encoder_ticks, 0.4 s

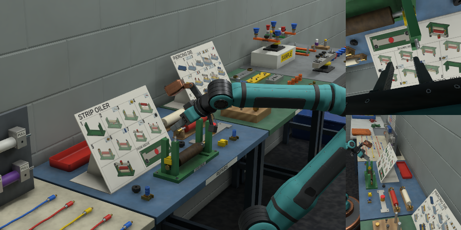R joints -19 -45 132 -31 54 44, 374 9 1013, 72 -19 -67, 26 97 0, 43. Base. Camera -169 1783 1724, 28 -90 -34, -95 -30 0
1830,1542,3554,1692,2659,2547,43,0,0,2048

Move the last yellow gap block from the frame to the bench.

1740,1567,3605,1610,2647,2691,43,0,0,2048
